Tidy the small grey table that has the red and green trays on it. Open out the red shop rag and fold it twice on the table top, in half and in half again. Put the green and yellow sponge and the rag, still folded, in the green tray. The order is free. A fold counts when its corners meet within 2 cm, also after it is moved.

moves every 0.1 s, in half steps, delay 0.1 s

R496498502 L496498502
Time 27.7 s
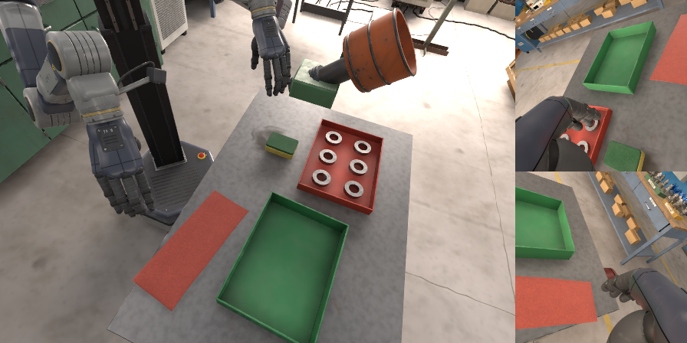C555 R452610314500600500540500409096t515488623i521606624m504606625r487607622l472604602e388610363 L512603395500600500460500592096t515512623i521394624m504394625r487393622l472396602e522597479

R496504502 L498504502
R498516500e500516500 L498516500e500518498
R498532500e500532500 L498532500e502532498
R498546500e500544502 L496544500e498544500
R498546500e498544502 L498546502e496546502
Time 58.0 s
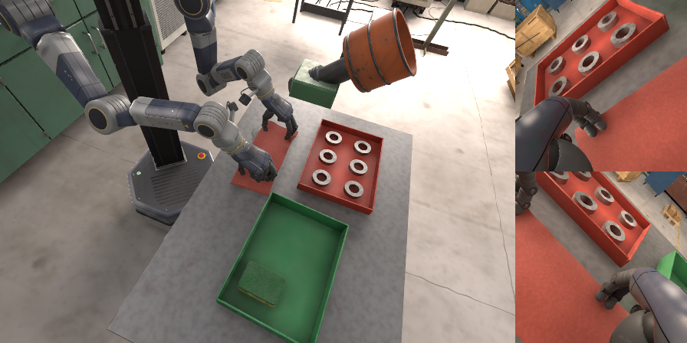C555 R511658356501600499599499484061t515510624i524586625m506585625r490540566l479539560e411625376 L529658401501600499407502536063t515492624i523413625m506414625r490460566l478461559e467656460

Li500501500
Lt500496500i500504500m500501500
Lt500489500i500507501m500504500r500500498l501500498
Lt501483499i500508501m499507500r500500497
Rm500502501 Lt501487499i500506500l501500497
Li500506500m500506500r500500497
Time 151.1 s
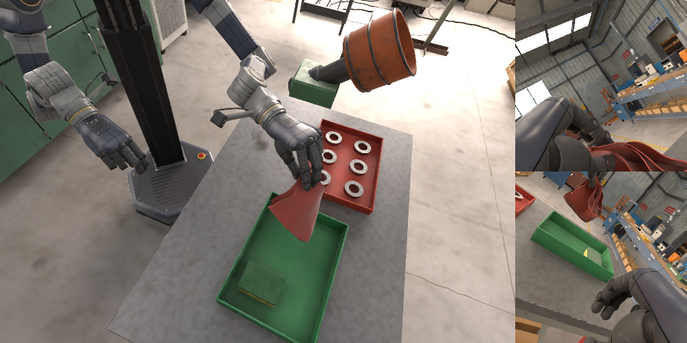C555 R437629337528594480576466444028t515526624i523568625m507568625r490540566l479539559e355639396 L534602311540569440454572553002t515463626i524447626m508445627r490457556l478459551e510617430

L541506415502506496500e504448436
L541506417504504496500e496444434
L541506417504504496500e486440430
L538506427502506496500e480442433
L521506459
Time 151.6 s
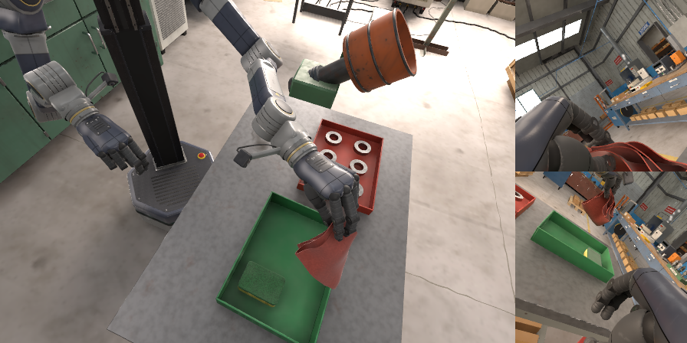C555 R437629337528594480576466444028t515526624i523568625m507568625r490540566l479539559e355639396 L546602287540570440460572557002t515463626i524447626m508445627r490457556l478459551e511601413

L506506492500500498500
hold
hold
hold
hold
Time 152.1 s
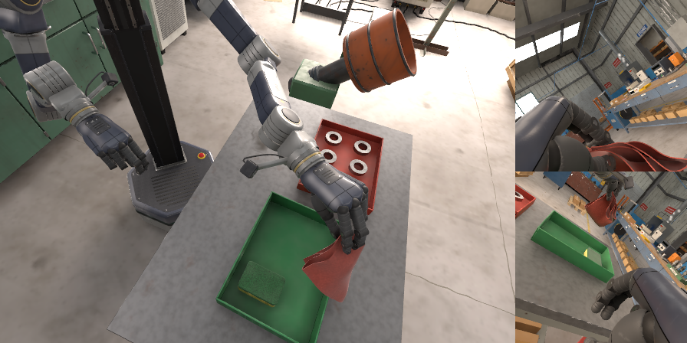C555 R437629337528594480576466444028t515526624i523568625m507568625r490540566l479539559e355639397 L548602284540569440461572557002t515463626i524447626m508445627r490457556l478459551e509597408

L498504502
hold
hold
hold
L498498502
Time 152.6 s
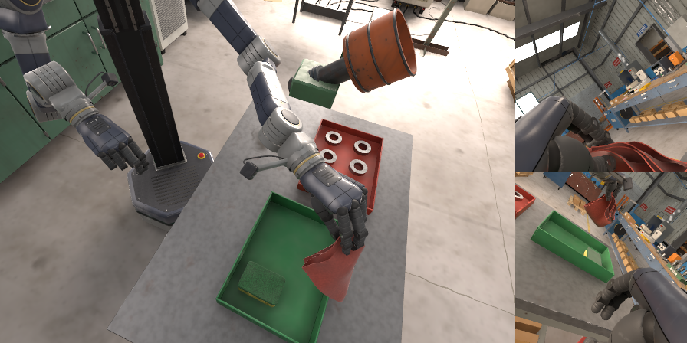C555 R437629337528594480576466444028t515526624i523568625m507568625r490540566l479539559e355639397 L548603284540569440461572557002t515463626i524447626m508446627r490457556l478459551e509597408

hold
hold
hold
hold
hold
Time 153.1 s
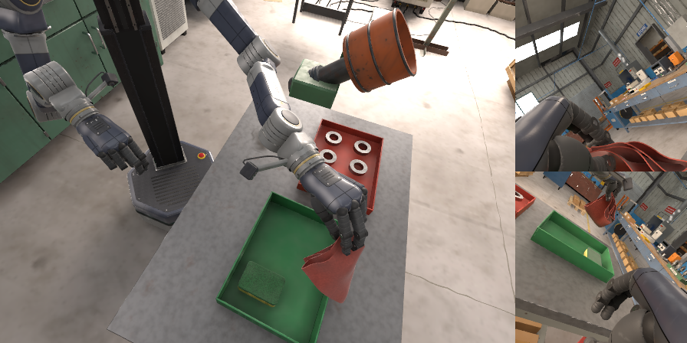C555 R437629337528594480576466444028t515526624i523568625m507568625r490540566l479539559e355639397 L548603284540569440461572557002t515463626i524447626m508446627r490457556l478459551e509597408

hold
hold
hold
hold
hold
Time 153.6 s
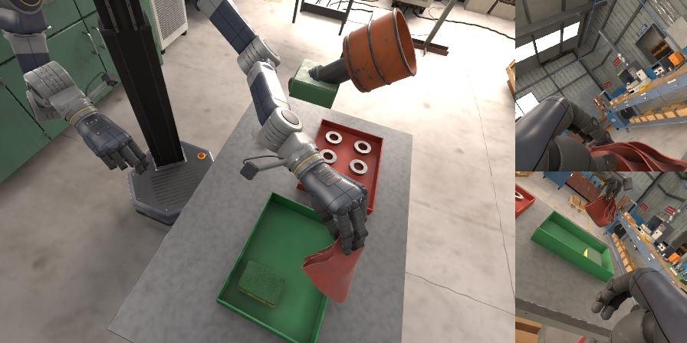C555 R437629337528594480576466444028t515526624i523568625m507568625r490540566l479539559e355639397 L548603284540569440461572557002t515463626i524447626m508446627r490457556l478459551e509597408

hold
hold
hold
hold
hold
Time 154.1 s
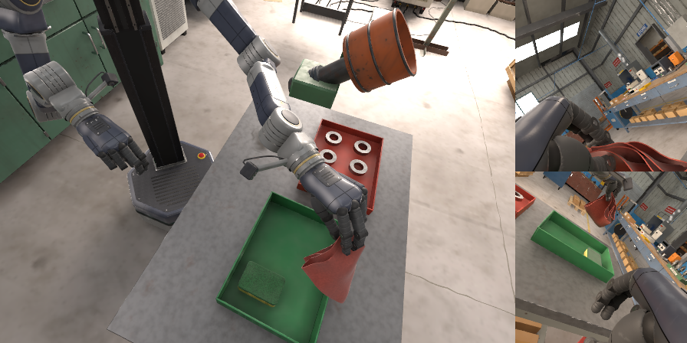C555 R437629337528594480576466444028t515526624i523568625m507568625r490540566l479539559e355639397 L548603284540569440461572557002t515463626i524447626m508446627r490457556l478459551e509597408

L488528504502508502500
L478558507504514502500
L478570509504516502500t501480493
L480568509504514502500
L484566512506508504500
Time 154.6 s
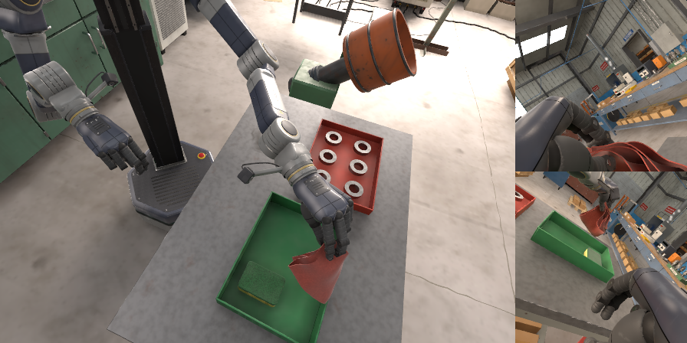C555 R437629337528594480576466444028t515526624i523568625m507568625r490540566l479539559e355639397 L544616285533572438466570563002t515463626i524447626m508446627r490457556l478459551e508602411

L487560516506504504500
L487550526506502504500e505518520
L485542536508500504500
L485536542510500504500
L485532542510500506500
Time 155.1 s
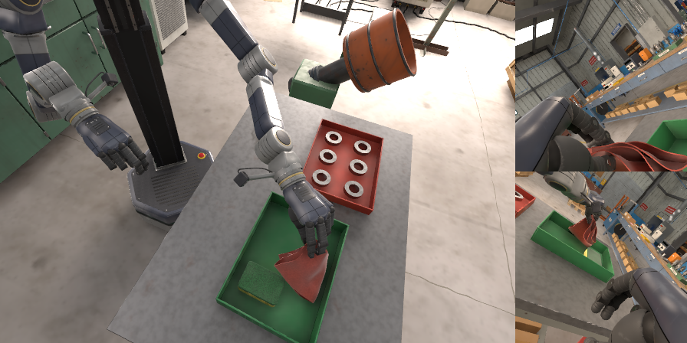C555 R437629337528594480576466444028t515526624i523568625m507568625r490540566l479539559e355639397 L540631291529577443465564568002t515463626i524447626m508446627r490457556l478459551e509608417

L485532542510500506500
L485534540512500506500
L487536538514500508500
L489536536516500507500
L489536532516500507500m498511495
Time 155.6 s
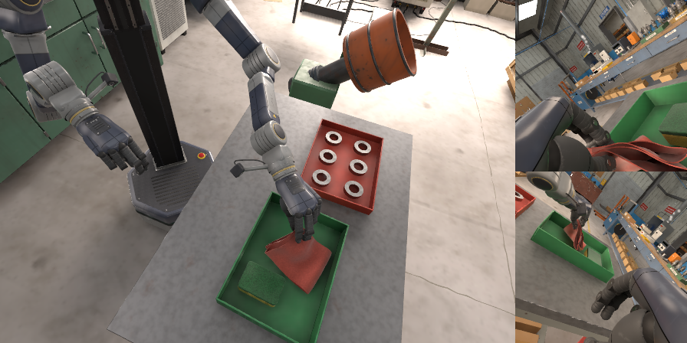C555 R437629337528594480576466444028t515526624i523568625m507568625r490540566l479539559e355639397 L536641303524584452462554575002t515463626i524447626m508446627r490457556l478459551e512612426

L489536530514500508500
L491536528510500506500
L491534524508502506500e506500512
L493530522508500504500
L493524520506500502500
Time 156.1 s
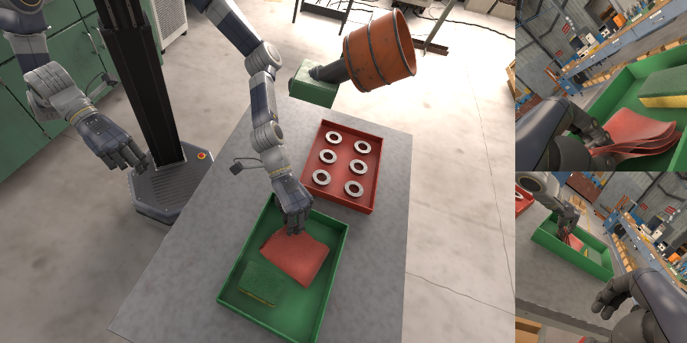C555 R437629337528594480576466444028t515526624i523568625m507568625r490540566l479539559e355639397 L534651310519590461459543581002t515463626i524447626m507446627r490457556l478459551e513613430

L494516512504500502500
hold
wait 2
Lt501482494i498507498m499508496r500500501
Lt500494497i500497500m500498498r500501502l500501501
Lt500508499i500487500m500487499r500502505l501502506
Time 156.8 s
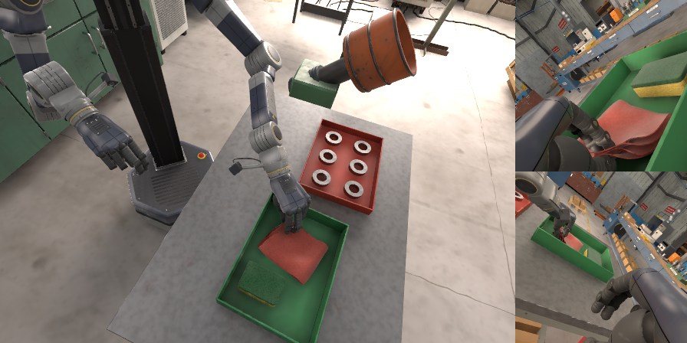C555 R437629337528594480576466444028t515526624i523568625m507568625r490540566l479539559e355639396 L533654312518591463459541581003t515464626i524447626m506446626r490457556l478459551e513614431

Lt500513498i500484500m500484499r500502508l500502505
Lt500515499i500485499m500486500l500501503
Lt500508500i500493499m500494500r500501505l500500502
Lt500502500r500500502
Ll501500502
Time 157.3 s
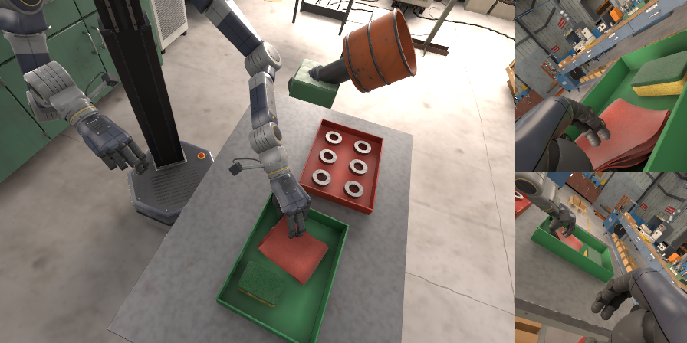C555 R437629337528594480576466444028t515526624i523568625m507568625r490540566l479539559e355639396 L533654312518591464459540582033t515477624i524429625m506429625r490460566l479461558e513614431

hold
Ll500500502
hold
Ll500500501
L496496506506500502500
L492496514516500507500
L489490520518500511500
L489484522514500508500
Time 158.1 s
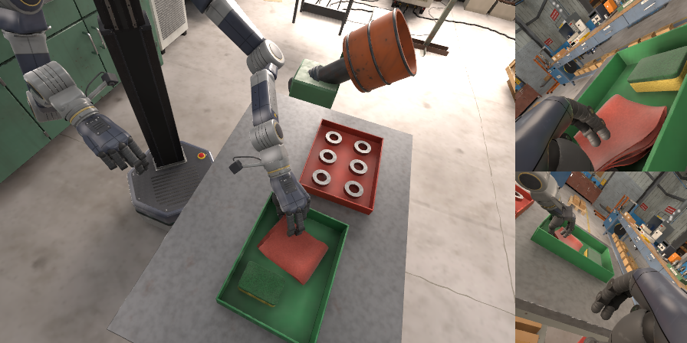C555 R437629337528594480576466444028t515526624i523568625m507568625r490540566l479539559e355639396 L532654314515595471457533584033t515477624i524429625m506429625r490460566l479461560e515612431

L489472520508500504500
L491458518502500500500e514486510
L491444518496500498500e516486515
L489434520494500496500
L487426524494500496500
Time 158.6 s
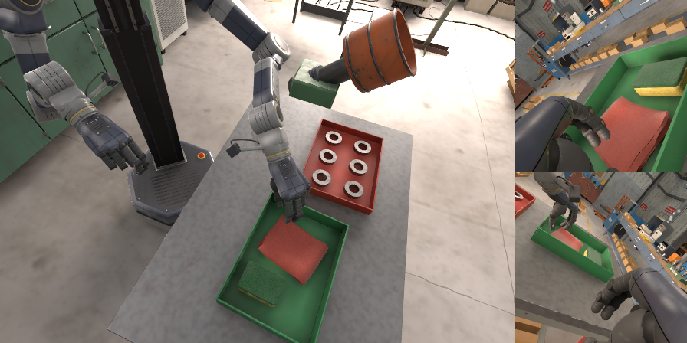C555 R437629337528594480576466444028t515526624i523568625m507568625r490540566l479539559e355639397 L530644320513596474457530585033t515477624i524429625m506429625r490460566l479461560e519608434

L485420528492500496500
L483416531492500496500e517484521
L483412533494500496500e519480519
L485432526496500498500e514484514
L492468514
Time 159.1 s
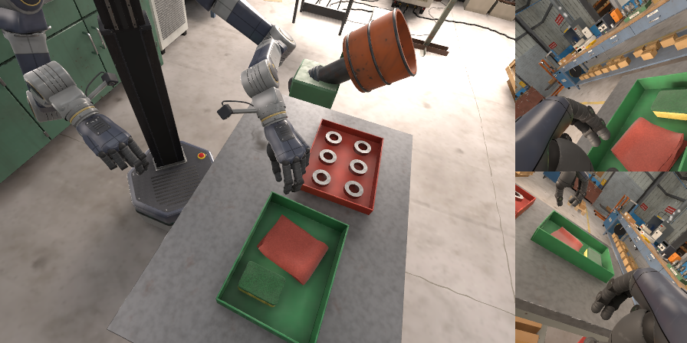C555 R437629337528594480576466444028t515526624i523568625m507568625r490540566l479539559e355639397 L526621327517593467458537583033t515477624i524429625m506429625r490460566l479461560e523605440

hold
L498500500500500500500
hold
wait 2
L498498502
L498496500
